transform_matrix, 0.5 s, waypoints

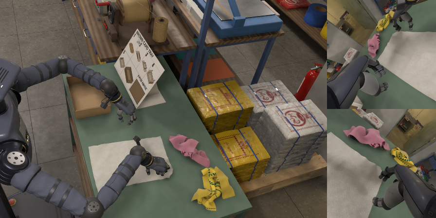R 665 -228 890, 0 0 -100, 100 -9 0, 55, tips 15 12 124, 24 82 125, 7 82 125, -10 40 66, -22 40 59. L 595 55 972, -1 1 -100, -82 57 2, 20, tips 15 -29 124, 23 -64 125, 7 -64 125, -10 -40 66, -22 -39 60. Base. Camera 226 -1037 2270, 33 62 -72, 93 -36 11
right matrix: 0.088 0.996 -0.004 0.665 0.996 -0.088 0.002 -0.228 0.001 -0.004 -1.000 0.890; gripper: 0.055; thumb: 0.015 0.012 0.124; index: 0.024 0.082 0.125; middle: 0.007 0.082 0.125; ring: -0.010 0.040 0.066; little: -0.022 0.040 0.059
left matrix: -0.574 -0.819 -0.012 0.595 -0.819 0.573 0.009 0.055 -0.001 0.015 -1.000 0.972; gripper: 0.020; thumb: 0.015 -0.029 0.124; index: 0.023 -0.064 0.125; middle: 0.007 -0.064 0.125; ring: -0.010 -0.040 0.066; little: -0.022 -0.039 0.060
base: 0.000 0.000 0.000

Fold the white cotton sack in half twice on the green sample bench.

right matrix: 0.097 0.995 -0.004 0.665 0.995 -0.097 -0.002 -0.227 -0.003 -0.003 -1.000 0.857; gripper: 0.056; thumb: 0.015 0.011 0.124; middle: 0.006 0.083 0.125; little: -0.021 0.040 0.059
left matrix: -0.580 -0.815 0.002 0.599 -0.815 0.580 0.006 0.054 -0.006 0.002 -1.000 0.971; thumb: 0.015 -0.028 0.125; ring: -0.010 -0.041 0.065; little: -0.021 -0.039 0.059
